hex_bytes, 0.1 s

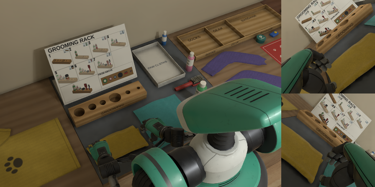R 63 1189 739, -18 97 19, -58 -26 78, 35, tips 15 22 124, 21 72 126, 4 72 126, -13 72 122, -28 74 109. L -123 1190 639, -9 97 24, 35 26 -90, 35, tips 15 -22 124, 21 -72 125, 4 -72 125, -13 -73 122, -27 -74 109. Base. Camera 1272, 2 77 63, 100 -3 0

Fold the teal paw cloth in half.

7F68008038077F77FCA00800800800800800800800800800800800800800800800800800800800800800A18800800800800800800800800800800800800800800800800800800
